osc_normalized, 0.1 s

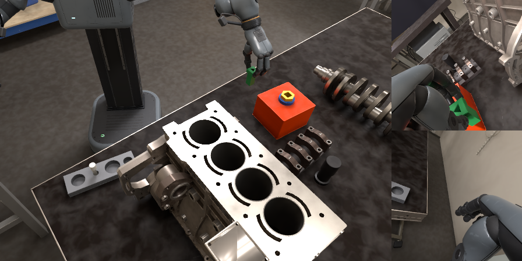R 542 -251 947, 0 0 -100, 100 0 0, 96, tips 17 -13 122, 29 106 123, 6 107 125, -18 107 121. L 445 561 933, -1 1 -100, -87 -50 1, 24, tips 16 -27 123, 25 -67 125, 6 -67 125, -14 -42 56. Camera 1214 274 1568, -63 8 -77, 10 100 3

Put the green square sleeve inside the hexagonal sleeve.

[0.000, 0.000, 0.000, 0.000, 0.000, 0.000, -1.00, 0.000, 0.000, 0.000, 0.000, 0.000, 0.000, 0.000, 0.000, 0.000, 0.000, 0.000, 0.000, 0.014, 0.145, -0.010, 0.003, 0.008, -0.019, 0.80, 0.000, 0.000, 0.000, 0.000, 0.000, 0.000, 0.000, 0.000, 0.000, 0.000, 0.000, 0.000]
